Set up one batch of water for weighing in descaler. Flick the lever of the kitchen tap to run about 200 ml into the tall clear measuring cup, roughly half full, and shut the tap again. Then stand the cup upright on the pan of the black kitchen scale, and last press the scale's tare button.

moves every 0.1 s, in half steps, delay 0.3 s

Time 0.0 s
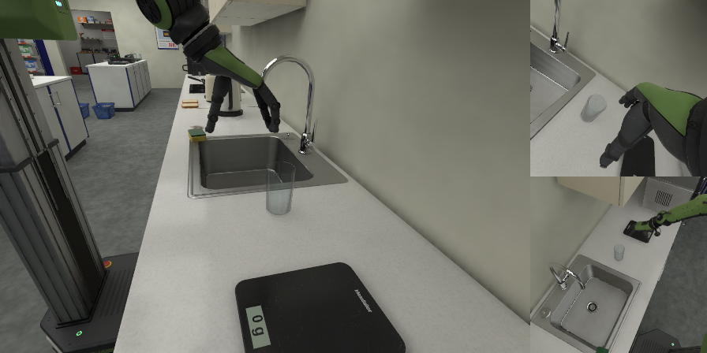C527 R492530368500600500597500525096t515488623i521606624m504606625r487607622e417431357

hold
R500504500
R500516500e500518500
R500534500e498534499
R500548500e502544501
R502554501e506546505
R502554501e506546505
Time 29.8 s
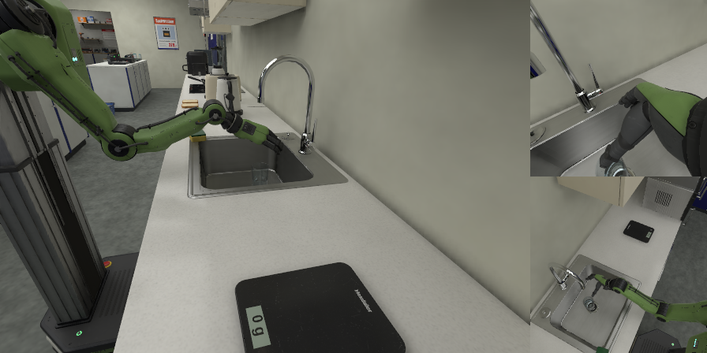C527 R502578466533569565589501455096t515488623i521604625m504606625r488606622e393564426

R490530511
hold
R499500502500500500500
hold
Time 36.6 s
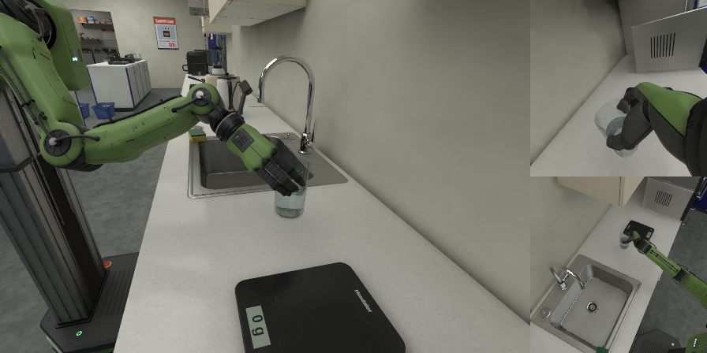C527 R517555362570569518525500403060t515514625i520590627m504589625r488588622e407543370

R510496402498516499500
R510496402500514500500
R511496405500510500500
R508502415497506501500
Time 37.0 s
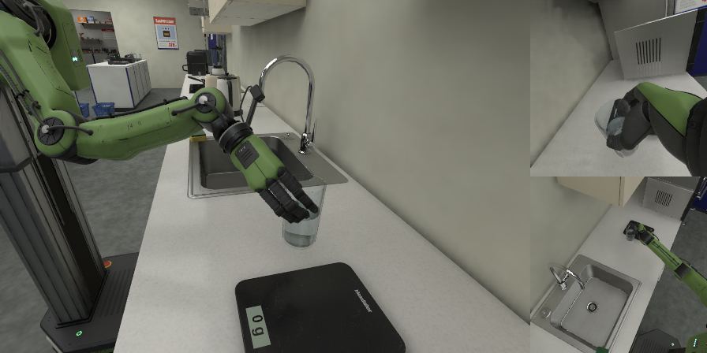C527 R521555341572569509512500401060t515514625i520590627m504589625r488588622e411536367

R507510427498504499500
R502518450500500500500
R499524470
R499520488
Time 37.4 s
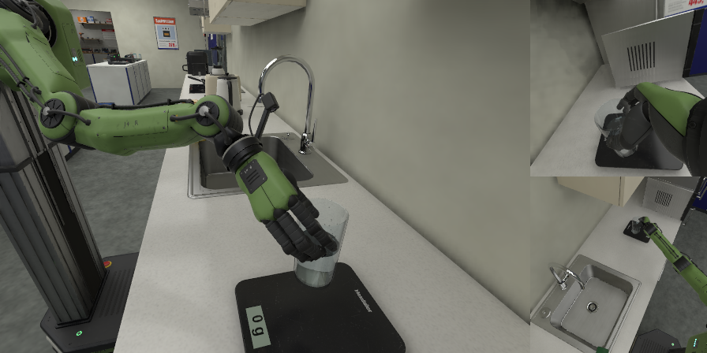C527 R524556321572570504505500400060t515514625i520590627m504589625r488588622e418527366

hold
R497498501
hold
hold
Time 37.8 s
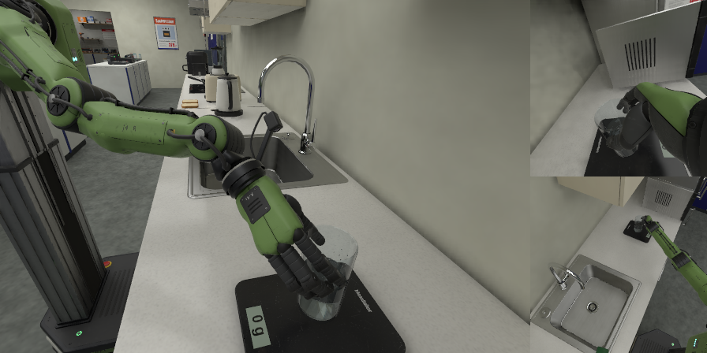C527 R525560315572570505506500400060t515514625i520590627m504589625r488588622e420524367

hold
hold
R499496502
hold
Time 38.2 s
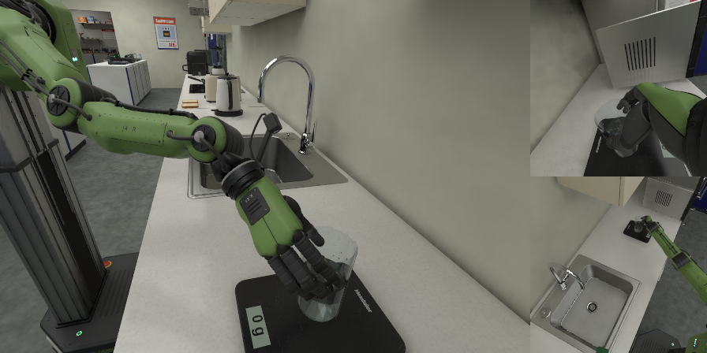C527 R524560315572570504506500400060t514514625i520590627m504589625r488588622e420524367

hold
hold
R501500503
R499504502498498499500
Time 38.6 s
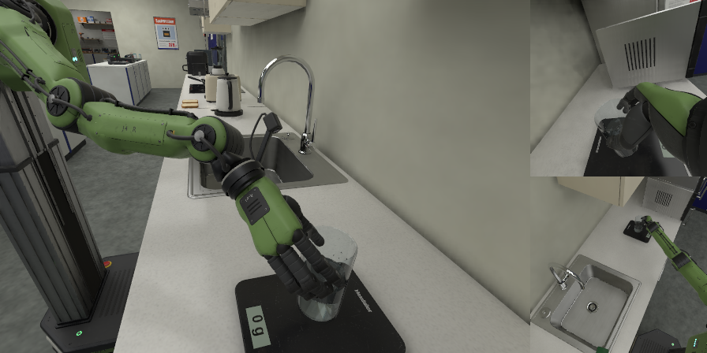C527 R524560315572570504506500400060t514514625i520590627m504589625r488588622e420525367

R499508502
R500510500500498500500
R500508500
R499508502
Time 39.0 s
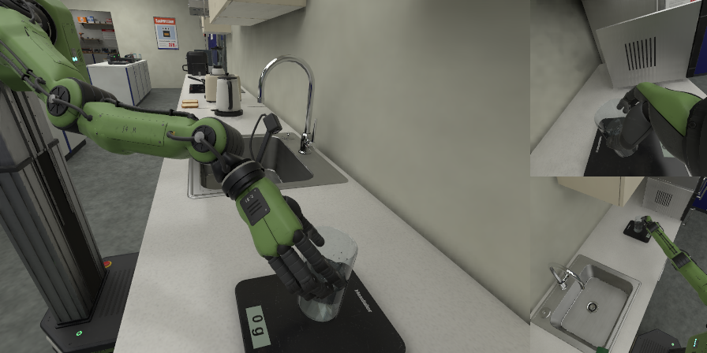C527 R524561315572570504507500400060t514514625i520590627m504589625r488588622e419525367

R497512501
R500498500
R502496501
hold
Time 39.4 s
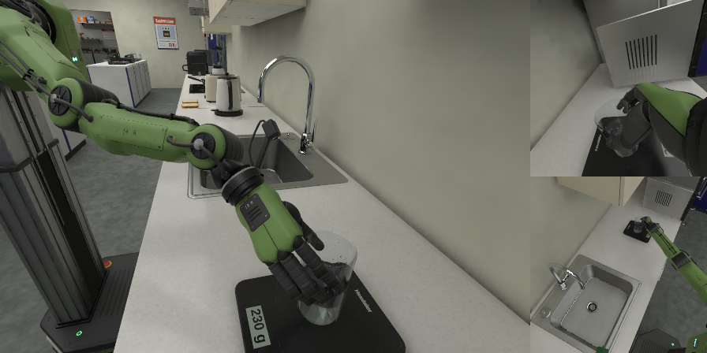C527 R524563315572569505507500400060t516515625i520590627m504589625r488588622e420524368

hold
R497498501
hold
Rt501521496i501495501m500487499
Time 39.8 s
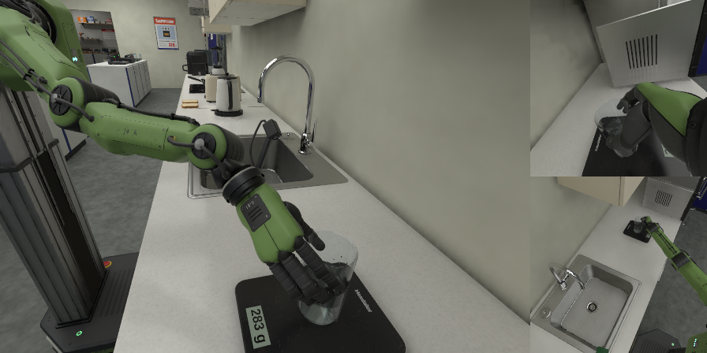C527 R524563315572570505507500400060t515515625i520590627m504589625r488588622e420524368

Rt500507499i500498500m500496500
R499498502t500499500i500501500m500501500r500501500
R499496502t500498500i500502500m500502500r500503500
Rt500497500i500502501m500503500r500504500
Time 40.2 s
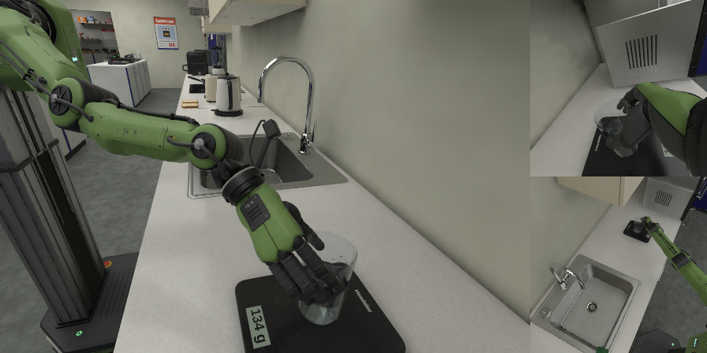C527 R524563315572570505507500400061t515514625i521591627m503589626r488588622e420524367

R500496500t500497500m500504500r500505500
R500496500t500480499i500509498m500511500r500511500
Rt501474497i501512497m500514500r500515500
R499496502t500480498i501513496m501510500r500509500
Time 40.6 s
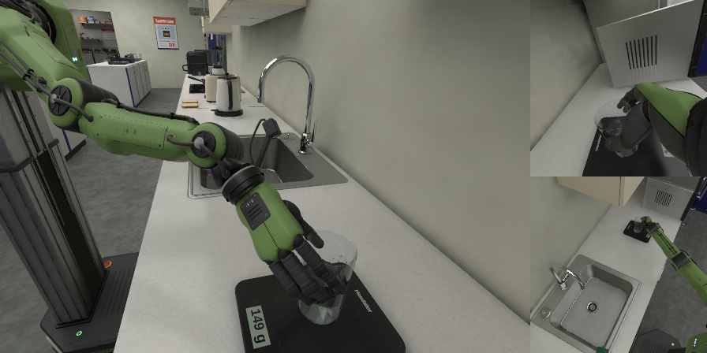C527 R524562315572569505507500400068t515511625i520594627m503592626r488591622e420524367

R491492500500504500500t500494499i501511496m501503499r500504499
R479488498500508500500i500502499
R462480499500514500500t500503501i500498501m500499500
R449472499500518500500
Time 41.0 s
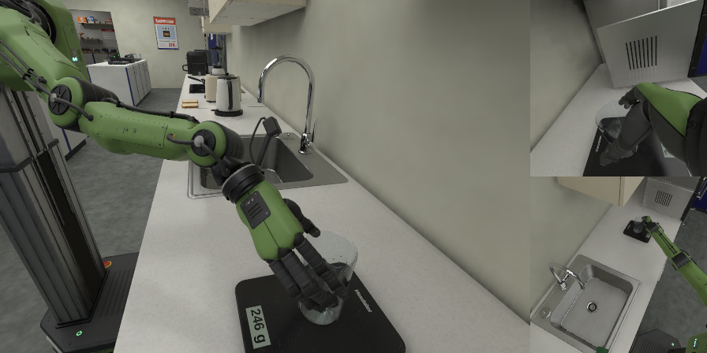C527 R524561315572570505507500400096t515487623i521607624m504605626r488605622e419525367

R438464499500524500500i500498501
R433460501500528500500
R442466500500524500500i500498501
R458474499500518500500
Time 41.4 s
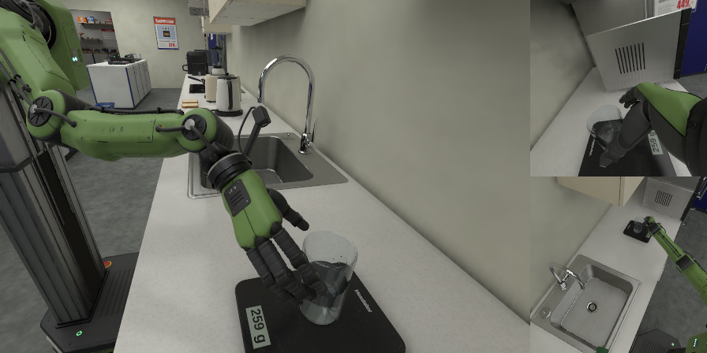C527 R515556314572570496495500400096t515489623i521607624m504604625r488605621e409531359

R478486500500512500500
hold
hold
hold
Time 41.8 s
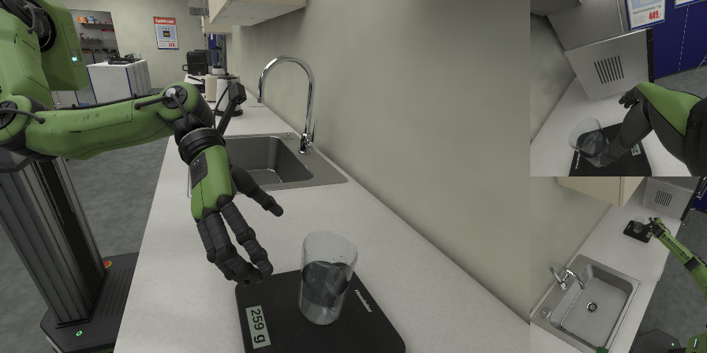C527 R504550314571569484479500402096t515490624i521605625m504604626r488605621e402531354

hold
Rt505503501i500502499m500501500
Rt531520502i501511496m500509499r500503500
Rt555551490i503526486m500522495r498514495
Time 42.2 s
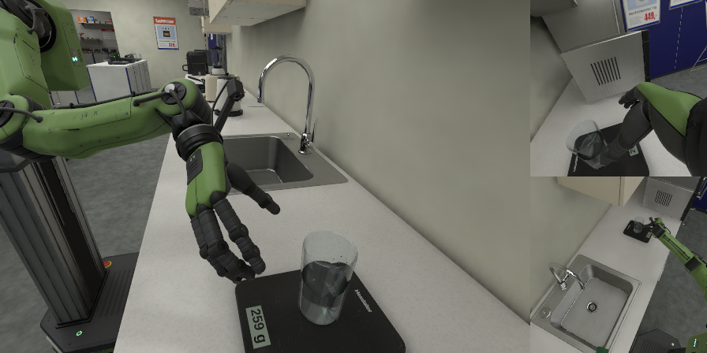C527 R503550314570569484478500402096t515490624i521604625m504604626r488605621e402531354

Rt553577470i505532478m500537486r497522491
Rt519588454i504527478m500533483r496531481
Rt487568460m500521487r496526481
Rt477538477i501507493m500510491r498516486
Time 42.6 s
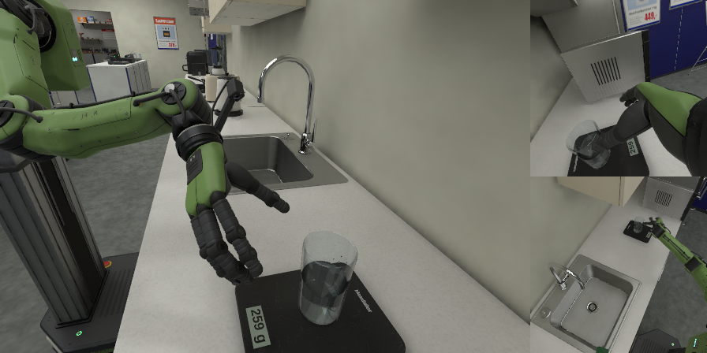C527 R503550314570569484478500402086t560521621i523622616m504620623r487614619e403531354

Rt487511495i501501499m500503497r499506494
Rt495498505i501492508m500476515r500492507
Rt493489513i502480517m501420514r503446523
Rt485484515i503478517m501395475r506402499
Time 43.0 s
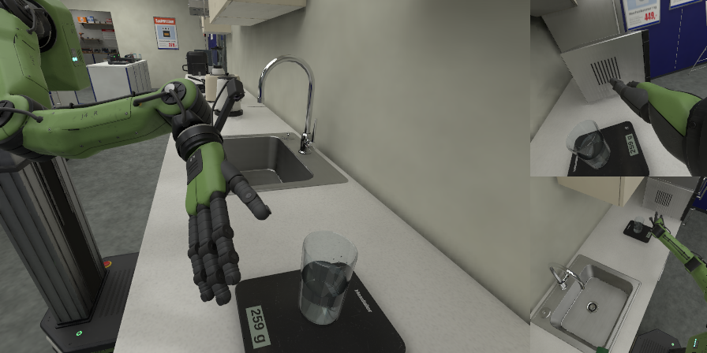C527 R503550314570569484478500402031t560601576i526643597m504649606r483643599e403531354

Rt478482512i502477515m501422441r507409457
Rt482488506i500485508r499448442
Rt489494502i499490505r500489459
Rm500500494r502500488
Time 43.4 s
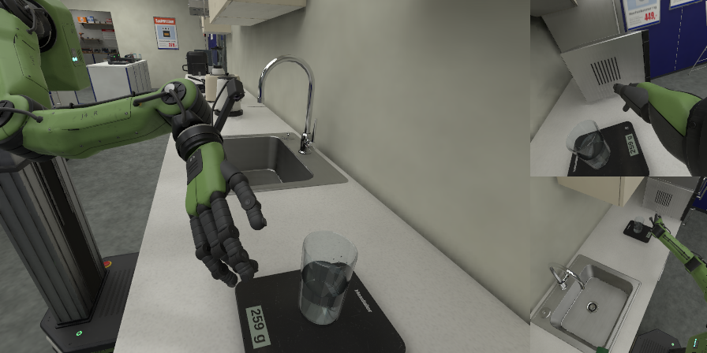C527 R503550314570569484478500402000t548589591i529623615m505551605r493565614e403531354

Rt500497501m500500498r501501494
R501510498502502501500
R503528495508504502500t500498500
R507546490512506503500
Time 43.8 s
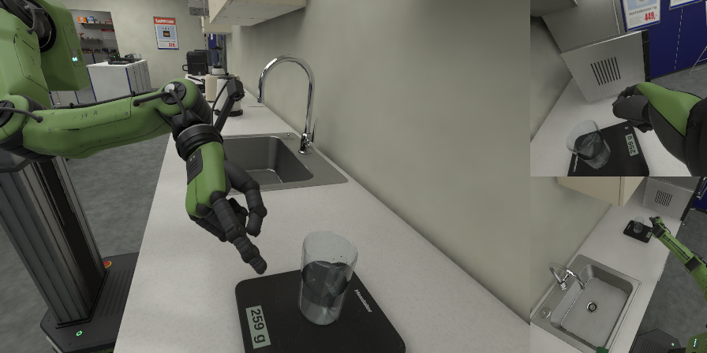C527 R503550314570569484478500402000t533580594i529610621m505540565r490537561e403531354

R510562489514508503500
R508570488516508503500
R506574487516506503500
R505570489513504502500
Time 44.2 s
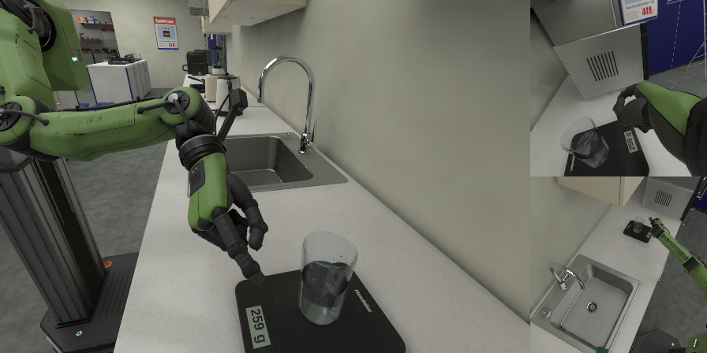C527 R504557312568572486475506403000t533578594i529610622m505540564r490538558e406532358

R504568493509498500500
R500558496504496500500
R499546497502494501500
R499528497
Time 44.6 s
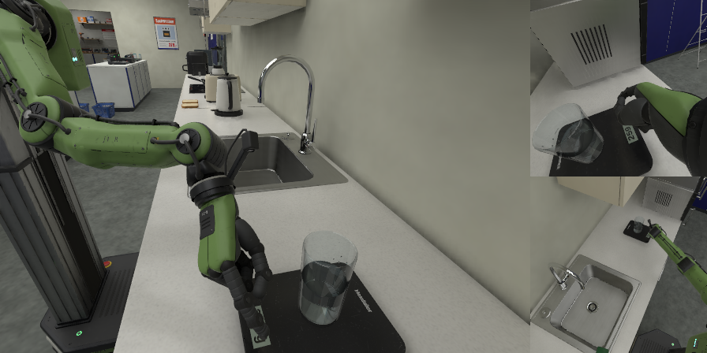C527 R506573310567574492471516406000t533578594i529610622m505540564r490538558e412532363

R500512500500498500500
hold
hold
hold
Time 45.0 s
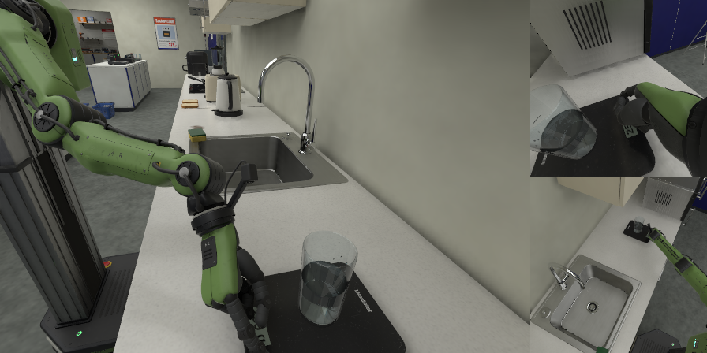C527 R506582309567574495474517405000t533578594i529610622m505540564r490538558e413532365

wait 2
R498504499
R497510501500498500500
R499512502
R499512502
R500510500500498500500
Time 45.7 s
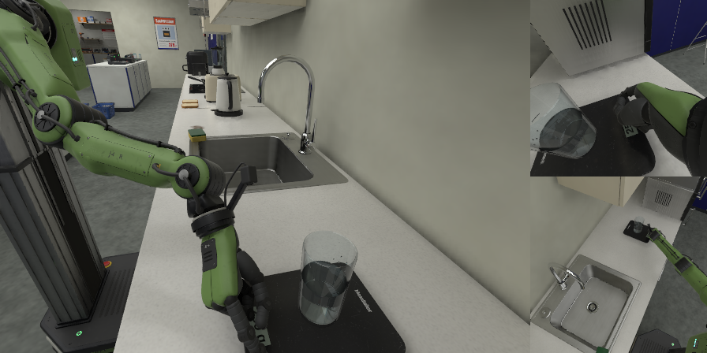C527 R506583309567574495475517405000t533578594i529610622m505540564r490538558e413532365

R498512499
R500512500
R501502498500500500500
R503500499
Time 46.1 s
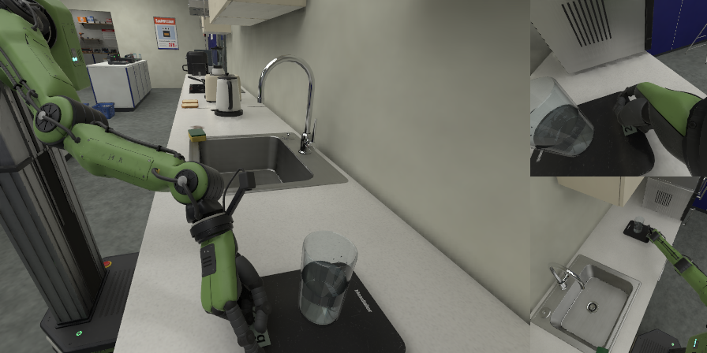C527 R506585309567574496476517404000t533578594i530610621m505540564r490538558e413533365

Ri497500500
R504502502502500501500
Ri498500499
hold
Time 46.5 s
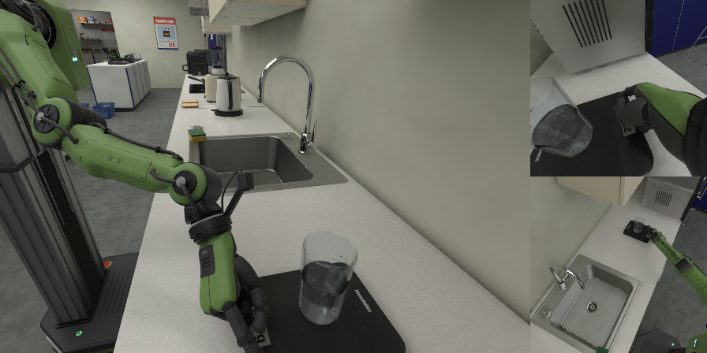C527 R506585309567574496476516404000t533578594i530610622m505540564r490538558e412533365

hold
R502490501502504501500i498498501
R501468503502508501500
R494442508500514500500i498499501
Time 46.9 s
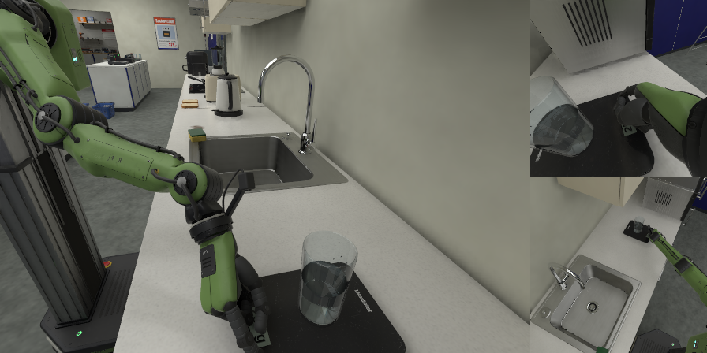C527 R506585309567574496476517404000t533578594i529611620m505540564r490538558e413533365

R481424515500522500500i501501500
R468414524501528498500
R460410532500530500500
R453414537500530500500
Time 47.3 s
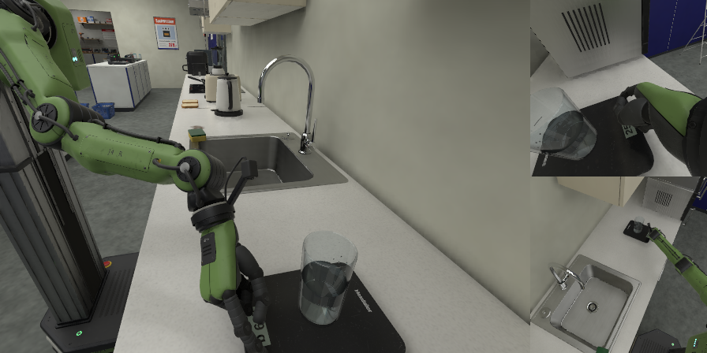C527 R505576310566575491469517407000t533578594i527609621m505540564r490538558e410533362

R450422538500528500500
R454434535502524501500
R461446530502520501500
R473466518500512500500
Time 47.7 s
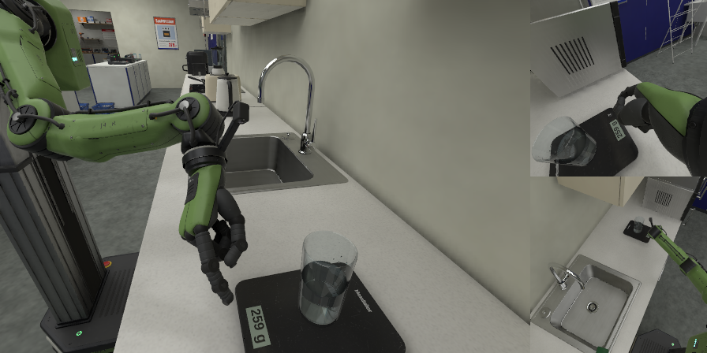C527 R495558317563574477449517416000t533578594i529610621m505540564r490538558e406533358

R488486507
hold
hold
hold
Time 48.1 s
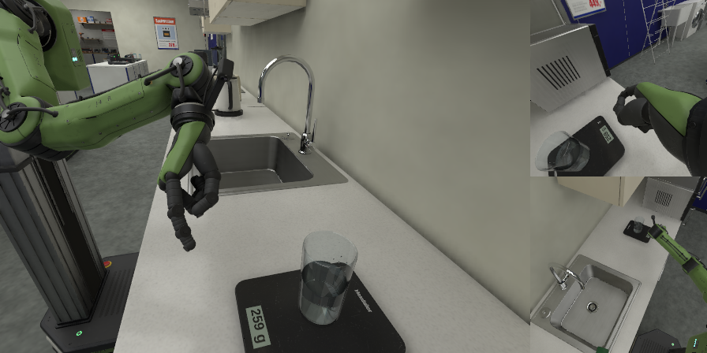C527 R488548322560574470439517422000t533578594i529610621m505540564r490538558e405532357

hold
Rt500498503m500500501
Rt499483517i498499501m500499514r500498506
Rt493457530i495497502m500513543r499499530
Rt487431528i493496503m499547558r498525557
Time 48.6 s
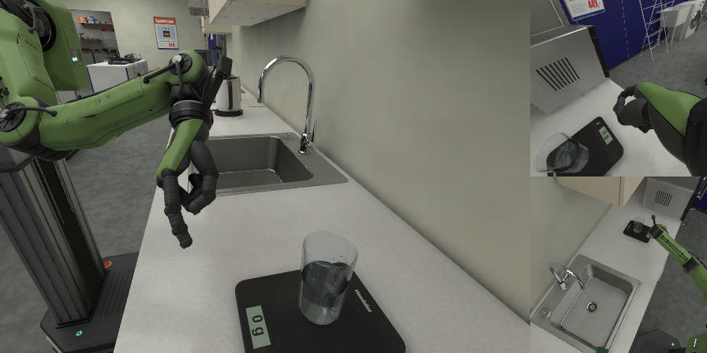C527 R488548322560574470439517422000t533578595i529610621m505540564r490538558e405532357

Rt487434514m499558544r498562556
Rt488449499m499548518r498563533
Rt493473495m499524501
Rt496487497m500514500r500519498
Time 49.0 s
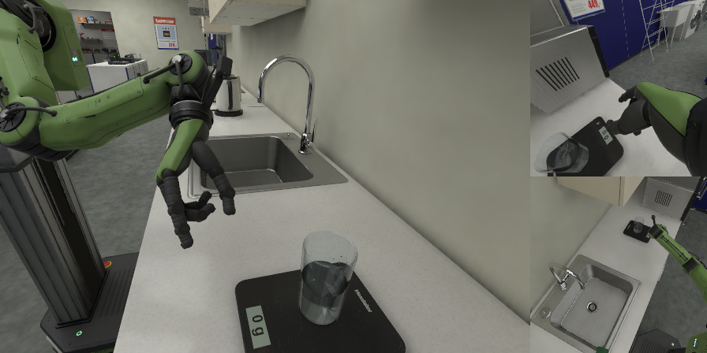C527 R488548322560574470439517422062t522515628i522607624m505577623r489559616e405532357

Rr500510498
hold
hold
hold
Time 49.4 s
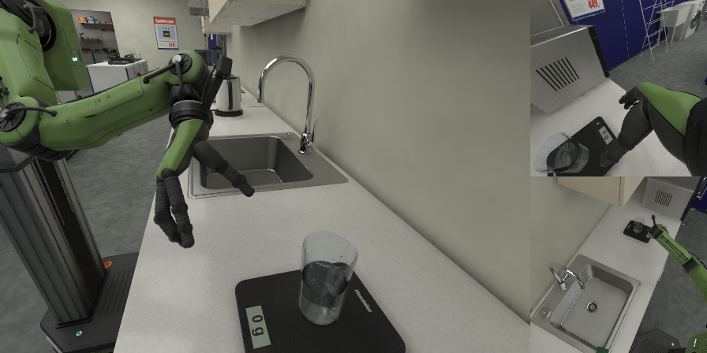C527 R488548322560574470439517422096t515488623i521606624m504605626r488604622e405532357

hold
hold
hold
hold
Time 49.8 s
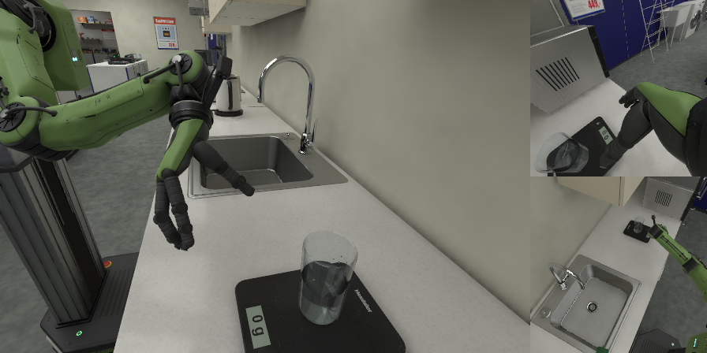C527 R488548322560574470439517422096t515488623i521606624m504606626r488606622e405532357

hold
hold
hold
hold
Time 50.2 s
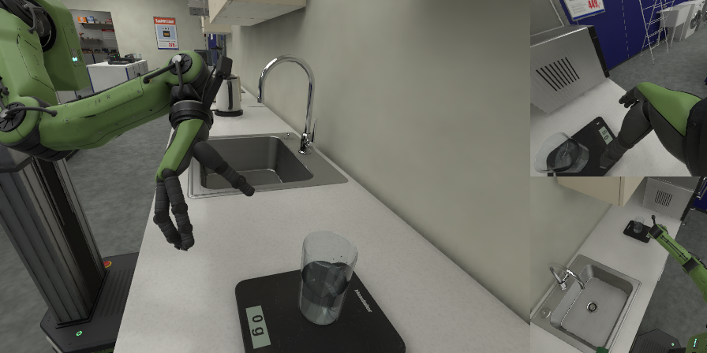C527 R488548322560574470439517422096t515488623i521606624m504606626r488606622e405532357

done
